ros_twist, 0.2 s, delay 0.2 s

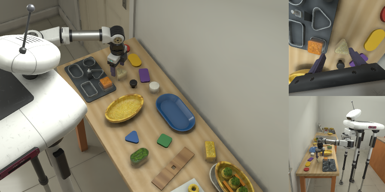R 658 158 84, 0 0 -100, 94 33 0, 75. Base. Camera -113 -763 1418, 45 42 -79, 73 -69 5

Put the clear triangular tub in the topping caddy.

twist: {linear: {x: 0.011, y: 0.000, z: -0.099}, angular: {x: 0.01, y: -0.01, z: 0.03}}
gripper: {position: 0.074}
cmd_vel: {linear: {x: 0.000, y: 0.000}, angular: {z: 0.00}}
